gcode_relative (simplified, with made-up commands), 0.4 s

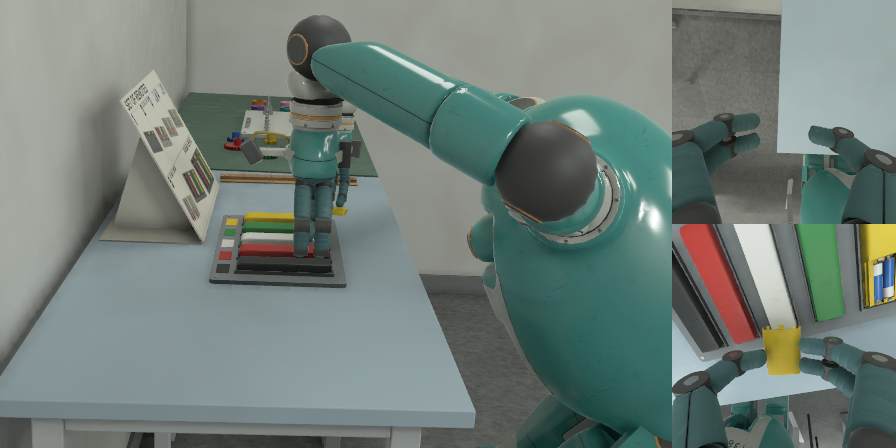R 429 -211 82, 1 8 -100, -8 -99 -8, 31, tips 0 -26 130, 12 22 131, -12 22 131. L 387 379 201, 0 0 -100, 17 -98 0, 47, tips 0 33 130, 12 -31 131, -12 -32 131. Base. Camera 254 1369 537, 10 -95 -29, -99 -12 6

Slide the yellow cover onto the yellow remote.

T1 G91 G1 X33.8 Y-98.9 Z-6.9 A0.7 B-0.1 C9.8 S16.5
T2 G91 G1 X0.0 Y0.0 Z0.0 A0.0 B0.0 C0.0 S47.6
